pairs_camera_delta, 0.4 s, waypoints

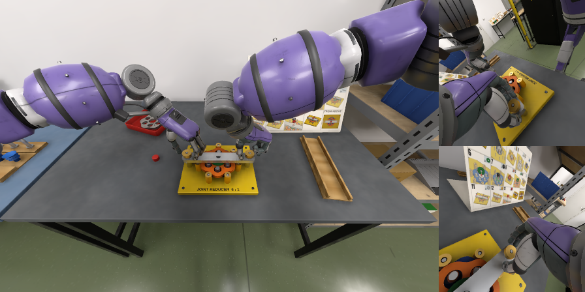R 95 22 456, 0 71 71, 92 -28 28, 42, tips 15 18 124, 24 75 125, 7 75 125, -10 40 66. L -100 21 457, -1 70 71, -96 -21 20, 41, tips 15 -18 124, 24 -75 125, 6 -75 125, -10 -40 66. Base. Head 0 45. Camera 417, 0 -71 -71

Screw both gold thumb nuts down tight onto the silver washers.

R: position x=+0 y=-1 z=-1 rotation rx=+0.3 ry=-30.7 rz=-30.7 grip=+1 thumb thumb_x=+0 thumb_y=+0 thumb_z=+0 index index_x=+0 index_y=+1 index_z=+0 middle middle_x=+0 middle_y=+0 middle_z=+0 ring ring_x=+0 ring_y=+0 ring_z=+0 | L: position x=+1 y=+0 z=-1 rotation rx=+0.1 ry=-30.6 rz=-31.0 grip=+1 thumb thumb_x=+0 thumb_y=+0 thumb_z=+0 index index_x=-1 index_y=+0 index_z=+0 middle middle_x=+0 middle_y=+0 middle_z=+0 ring ring_x=+0 ring_y=+0 ring_z=-1 | base forward=+0 left=+0 turn_left=+0.0 | head pan=+0.1 tilt=-0.1
